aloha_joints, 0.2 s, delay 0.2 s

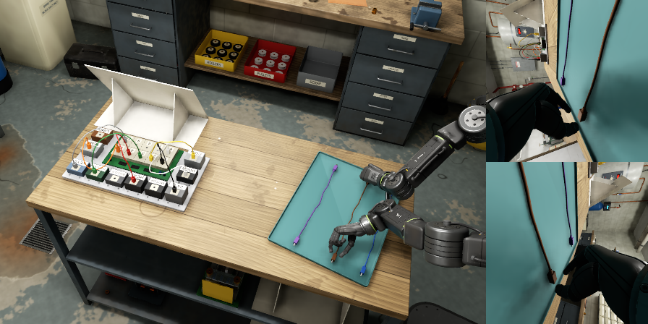R joints 71 11 -120 66 30 -81 70, 586 -171 36, 0 -71 -71, 100 0 0, 11, tips 13 22 104, 13 56 105, 5 37 63, -8 34 55, -18 33 50. L joints 74 12 -125 68 33 -78 73, 586 183 37, 0 71 -71, -100 0 0, 11, tips 13 -22 105, 13 -56 105, 5 -37 62, -8 -34 56, -17 -33 50. Torso joints 866. Base. Camera 561 961 1214, 29 -61 -74, -88 -48 5
[1.288, 0.201, -2.181, 1.187, 0.581, -1.367, 1.278, 0.14, 0.013, -0.022, 0.105, 0.013, -0.056, 0.105, 0.005, -0.037, 0.062, -0.008, -0.034, 0.056, -0.017, -0.033, 0.050, 1.234, 0.198, -2.086, 1.161, 0.521, -1.406, 1.226, 0.14, 0.013, 0.022, 0.104, 0.013, 0.056, 0.105, 0.005, 0.037, 0.063, -0.008, 0.034, 0.055, -0.018, 0.033, 0.050, 0.866, 0.000, 0.000, 0.000]

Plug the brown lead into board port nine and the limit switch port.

[1.259, 0.188, -2.181, 1.139, 0.574, -1.347, 1.278, 0.14, 0.013, -0.022, 0.105, 0.013, -0.056, 0.105, 0.005, -0.037, 0.062, -0.008, -0.034, 0.056, -0.017, -0.032, 0.050, 1.208, 0.183, -2.089, 1.119, 0.509, -1.385, 1.230, 0.14, 0.013, 0.022, 0.104, 0.013, 0.056, 0.105, 0.005, 0.036, 0.063, -0.008, 0.034, 0.056, -0.018, 0.033, 0.050, 0.866, 0.000, 0.000, 0.000]
